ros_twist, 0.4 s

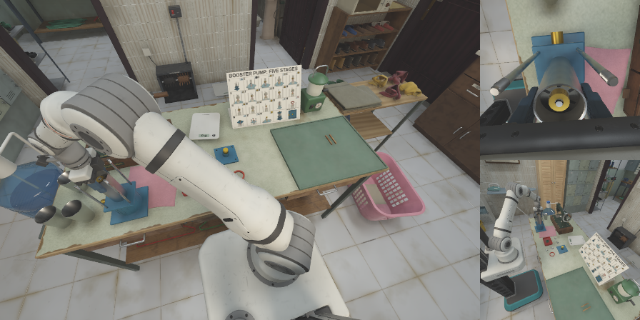R 452 494 214, 0 0 -100, 100 -4 0, 60. Base. Camera -7 129 801, 56 -17 -81, -30 -96 0

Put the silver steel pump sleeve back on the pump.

twist: {linear: {x: -0.001, y: -0.002, z: -0.004}, angular: {x: 0.00, y: 0.01, z: 0.00}}
gripper: {position: 0.075}
cmd_vel: {linear: {x: 0.000, y: 0.000}, angular: {z: 0.000}}
